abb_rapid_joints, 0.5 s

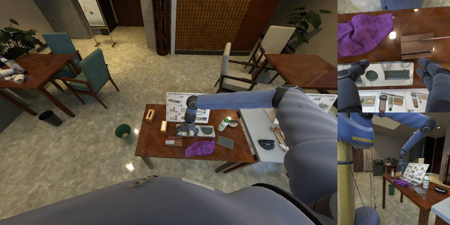R joints 70 33 -106 111 -72 -25 83, 562 -112 871, -1 -1 -100, 9 100 -1, 128, tips 0 -76 177, 15 74 178, -15 74 178. Torso joints 934. Base. Camera 131 0 1741, 59 5 -80, 8 -100 0
MoveAbsJ [70.4,32.8,-105.8,111.5,-71.9,-24.8,82.5], vmax, fine, tool0;
g_MoveTo 127.8;
Set_thumb [0.0,-75.9,176.7];
Set_index [15.2,74.5,178.2];
Set_middle [-15.2,74.5,178.4];
Set_torso [934.2];
Set_base [0.0,0.0,0.0];

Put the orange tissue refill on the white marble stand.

MoveAbsJ [73.2,23.8,-107.7,104.8,-70.5,-21.4,48.4], vmax, fine, tool0;
g_MoveTo 128.0;
Set_thumb [0.0,-75.6,176.9];
Set_index [15.2,74.9,178.1];
Set_middle [-15.2,74.9,178.3];
